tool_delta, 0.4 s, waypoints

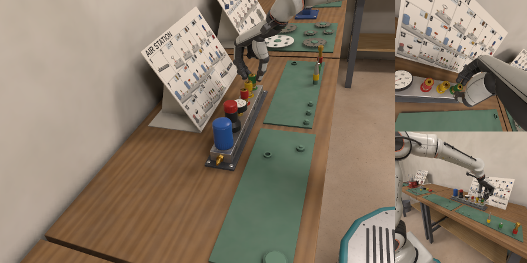R 118 510 1000, 1 100 0, -72 1 69, 28, tips 21 42 177, 33 91 178, 9 92 178, -14 58 92, -30 56 82. Base. Camera 598, -8 58 81, 99 13 0

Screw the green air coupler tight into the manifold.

R499501500499501452501t500500500i500499500m500499500r500499501l500500503 B500500500
